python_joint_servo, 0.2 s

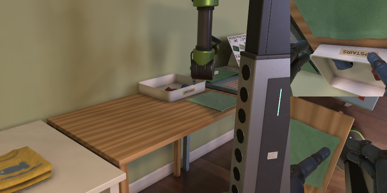R joints 10 -19 125 37 -85 119, 376 -199 129, 3 3 -100, -58 -81 -4, 27, tips 0 -22 146, 12 21 146, -12 21 146. L joints -31 -6 114 -30 -107 -46, 451 66 134, 43 -22 -88, -18 93 -32, 95, tips 0 56 146, 12 -55 147, -12 -55 147. Torso joints 699. Base. Camera -1176 753 589, 93 -19 -31, -21 -98 -1
right.servo_j([0.166, -0.337, 2.180, 0.650, -1.484, 2.085])
right.gripper.move(0.027)
right.move_thumb(0.000, -0.022, 0.146)
right.move_index(0.012, 0.021, 0.146)
right.move_middle(-0.012, 0.021, 0.146)
left.servo_j([-0.539, -0.111, 1.992, -0.528, -1.876, -0.811])
left.gripper.move(0.095)
left.move_thumb(0.000, 0.056, 0.146)
left.move_index(0.012, -0.055, 0.147)
left.move_middle(-0.012, -0.055, 0.147)
torso.move(0.699)
base.move(0.000, 0.000, 0.000)

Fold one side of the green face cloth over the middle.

right.servo_j([0.132, -0.383, 2.171, 0.625, -1.376, 2.133])
left.servo_j([-0.748, -0.227, 2.055, -0.650, -1.814, -1.103])
left.move_thumb(0.000, 0.057, 0.146)
left.move_index(0.012, -0.056, 0.147)
left.move_middle(-0.012, -0.056, 0.147)
